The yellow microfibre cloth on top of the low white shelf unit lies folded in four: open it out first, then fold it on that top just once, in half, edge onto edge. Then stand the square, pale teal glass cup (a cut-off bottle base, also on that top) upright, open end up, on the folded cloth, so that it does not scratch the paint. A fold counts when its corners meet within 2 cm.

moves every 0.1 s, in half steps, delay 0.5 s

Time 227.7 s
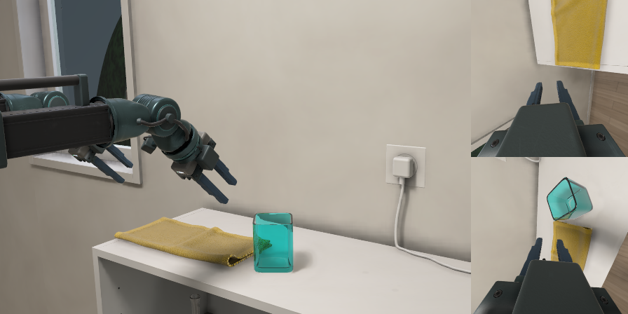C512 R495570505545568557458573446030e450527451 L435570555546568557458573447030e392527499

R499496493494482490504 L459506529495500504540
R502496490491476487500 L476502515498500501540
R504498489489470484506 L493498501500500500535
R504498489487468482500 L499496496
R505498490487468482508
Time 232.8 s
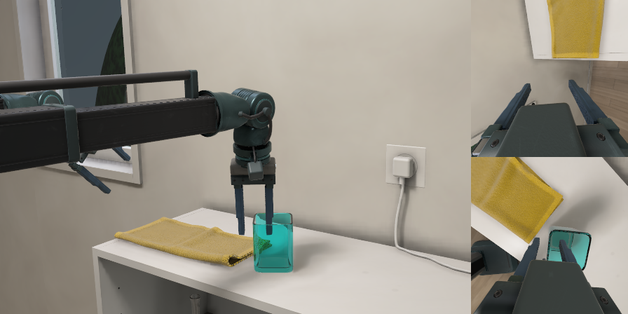C512 R507589499501598517600500493041e488527471 L429572559544571555456571445080e388527503

hold
hold
R499490498 L497492497
R499478498e500482500 L497478497e500482500
R497462497e500466500 L497462497e500466500
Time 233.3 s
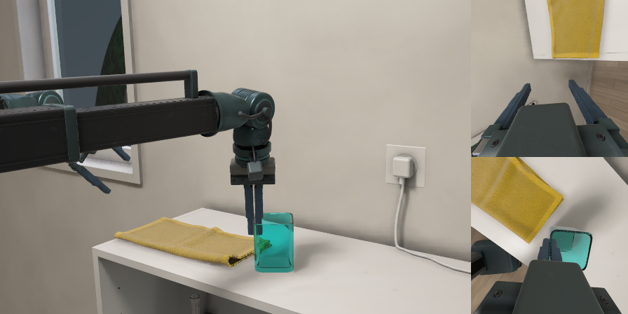C512 R507589499501599517600500493003e488527471 L429572559544571555456571445080e388527503

R497452497e499458498 L497452497e500458500
R497452497e499458498 L499454498e501458502
R499464498e500470500 L499466498e501470502
hold
hold
hold
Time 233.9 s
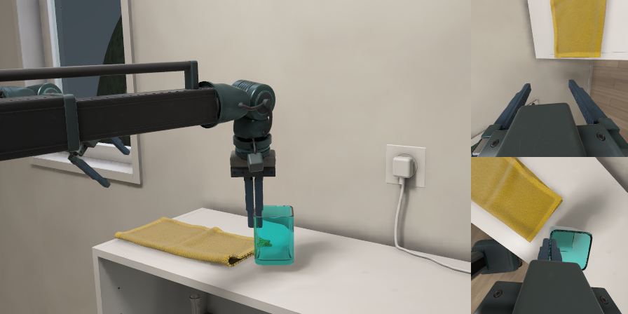C512 R507583499501598517600500493003e488521471 L429566559544571555456571445080e388521503

hold
R485494510502506499500
R468494524499512498500
R451496542499518498500
R443494554500524500500
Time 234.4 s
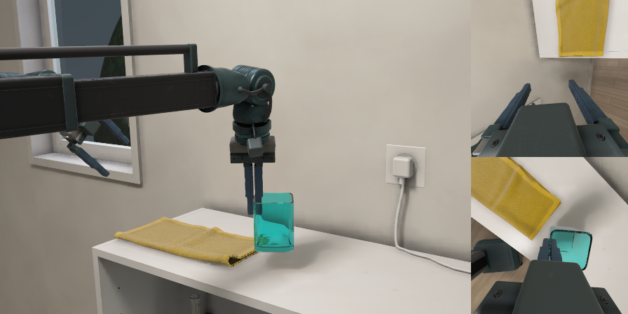C512 R507579499501598517600500493003e488517472 L429562559544571555456571445080e388517503

R437494559500526500500
R436496560500526500500
R436494560500526500500
R437494559500526500500
R437494559500526500500
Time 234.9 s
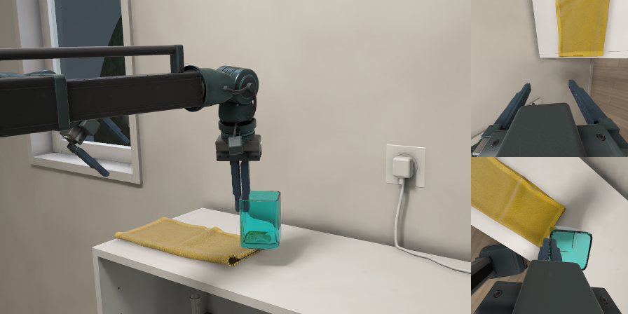C512 R499579508504599517598500480003e479517480 L429562559544571555456571445080e388517503

R437494559502526499500
R437494559502526499500
R437494556500526500500
R450494546500520500500
R465494533502514499500
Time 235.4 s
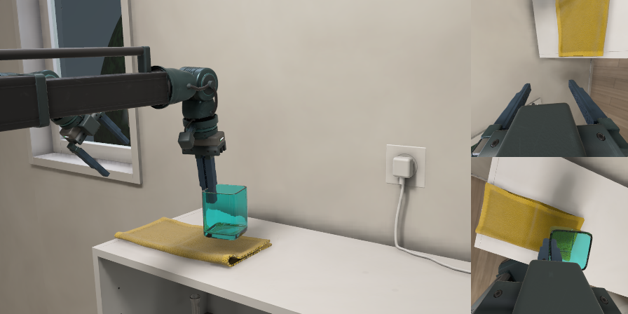C512 R482579525507599515590500456003e462517496 L429562559544571555456571445080e388517503

R482494516502508499500
hold
hold
R497496497
R497506497e500510503 L497506497e500510500
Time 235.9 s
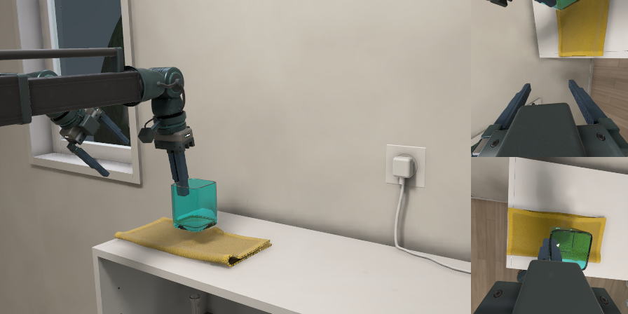C512 R468579540511598514579500439003e448517510 L429562559544571555456571445080e388517503

R497520497e500526503 L497522497e500526500
R500532497e500538503 L499534498e501538502
R500532497e501536504 L499532498e501536502
R497520497e500526503 L497520497e500526500
R497504497
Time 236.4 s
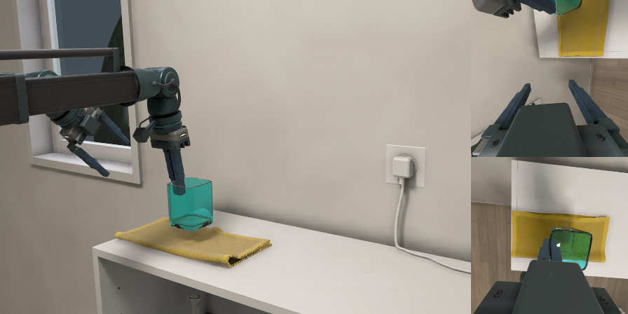C512 R468580540511598514578500438003e448518510 L429563559544571555456571445080e388518503

hold
hold
hold
R499496498498500501529
hold
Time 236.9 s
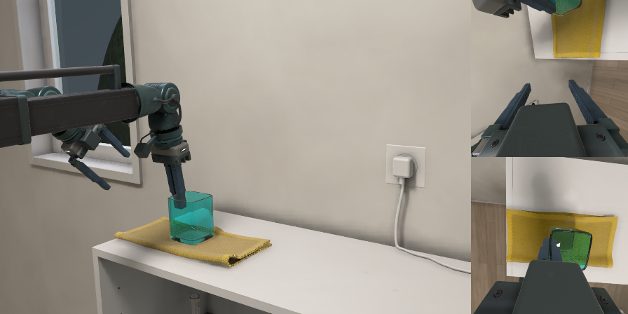C512 R468587540512598514578500438003e447525510 L429570559544571555456571445080e388525503

hold
hold
hold
hold
R497496497502500499500
R497492497506500495500
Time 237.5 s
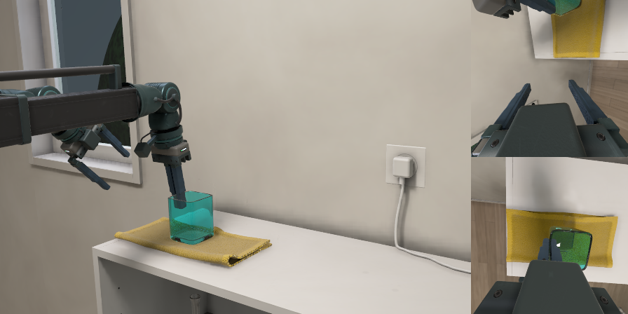C512 R468587540511598513578500438013e448525511 L429570559544571555456571445080e388525503

R497488497513500491500
R497482497520500486500
R499474498526500481500
R499468498529500478500
R497462497530500477500
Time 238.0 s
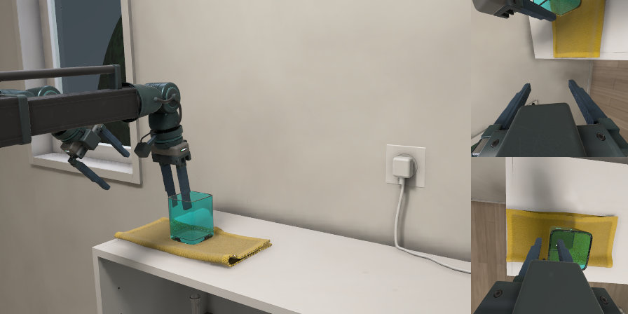C512 R468587540512598514578500438032e447525509 L429570559544571555456571445080e388525503

R497458497530500477500
R499452498529500478500
R499448498529500478500
R498446494529500478518
R484454466523500483500
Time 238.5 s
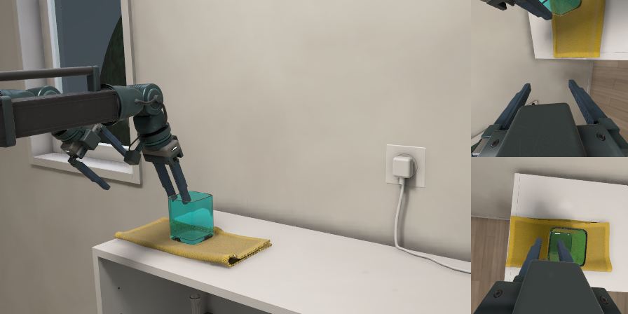C512 R468582540527590534578500438032e437525496 L429570559544571555456571445080e388525503

R470466434515500487538
R460476416509500492500
R458484414507500496531
R466492429
R474496448
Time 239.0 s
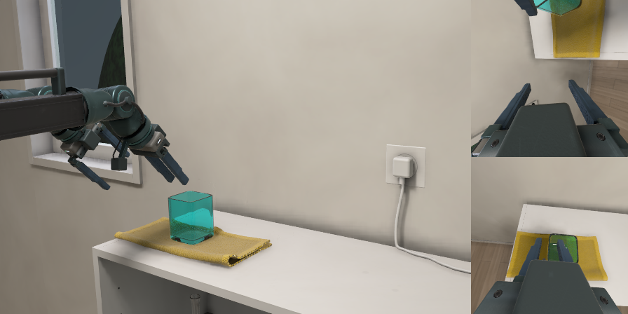C512 R467570539544571555578500438032e426525481 L429570559544571555456571445080e388525503

R485498470
hold
hold
hold
hold
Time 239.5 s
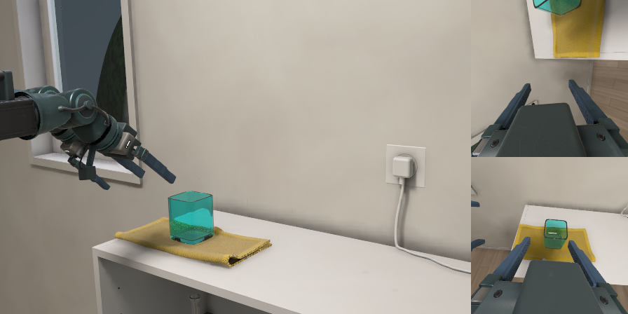C512 R457566520547565560578500438080e415525460 L429569559544571555456571445080e388525503

hold
hold
hold
hold
hold
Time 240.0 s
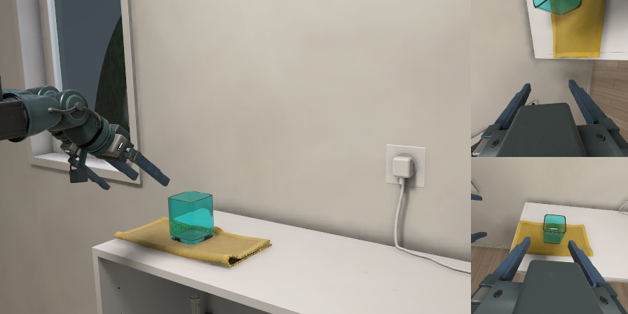C512 R456566518547565560578500438080e414525459 L429570559544571555456571445080e388525503

hold
hold
hold
hold
hold
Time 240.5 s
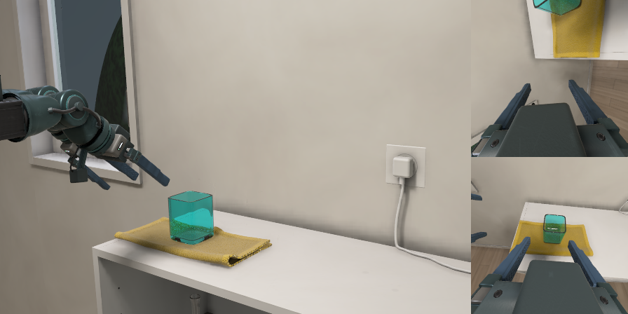C512 R456566518547565560578500438080e414525459 L429569559544571555456571445080e388525503

hold
hold
hold
hold
hold
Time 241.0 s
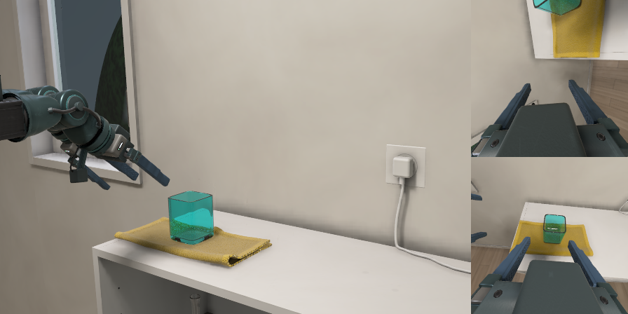C512 R456566518547565560578500438080e414525459 L429569559544571555456571445080e388525503

done
